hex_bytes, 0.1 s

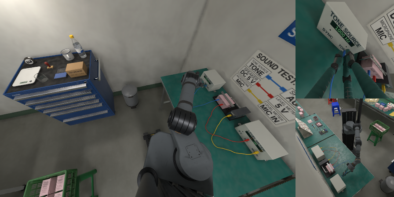R 571 785 641, 83 51 22, 49 -86 13, 13. Base. Camera 850, 0 85 53, 100 0 0

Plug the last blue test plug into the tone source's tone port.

80280E81C800800800FFF800800800
